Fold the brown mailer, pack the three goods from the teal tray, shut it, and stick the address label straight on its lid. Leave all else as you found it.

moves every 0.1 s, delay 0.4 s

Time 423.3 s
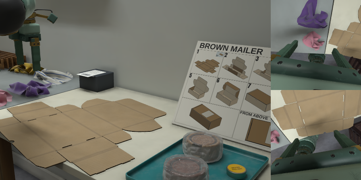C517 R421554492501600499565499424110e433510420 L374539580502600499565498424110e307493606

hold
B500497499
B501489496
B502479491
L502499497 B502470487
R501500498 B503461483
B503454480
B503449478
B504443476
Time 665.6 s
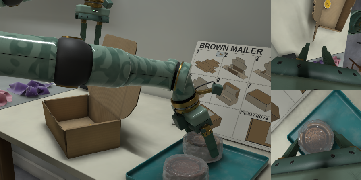C517 R547599447539591513535499406100e472531394 L463545536487598487413483453039e396500535

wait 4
R498489498e503489493
R495478494
R488470488500499500500
R480468482
R474472477500499500500
R469477474500498501500
R465481472500498501500
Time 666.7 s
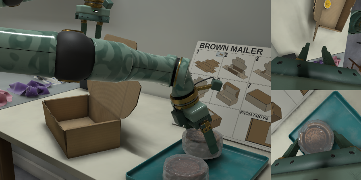C517 R546593446539591513535499406100e474524386 L463545536487598487413483453039e396500535

R463483472500498501500e491485455
R461485474500497501500
R459487479500497501500
R457491485500496501500
R455493491500495500500
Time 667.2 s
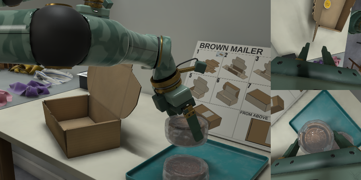C517 R530580432539591515538499407100e472514360 L463545536487598487413483453039e396500535

R453494496499495500500
R452493501499494501500e494493489
R454492505500494501500
R457492510500494500500
R463496519500493500500
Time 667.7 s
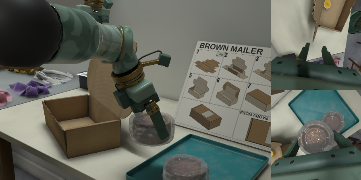C517 R507575424538591518544499410100e466512344 L463545536487598487413483453039e396499535

R467498530500492500500
R471499538500492500500
R475499543500492500500e514492543
R476499545500492500500 Le499498500
R478498543501493500500
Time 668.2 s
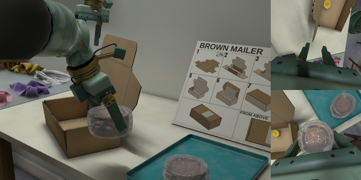C517 R484573430535591522555499416100e468509349 L463545535487598487413483453039e396499535

R477499542501492500500
R477501542501492500500
R479501542500492500500
R480501542500492500500
R478500543501491500500
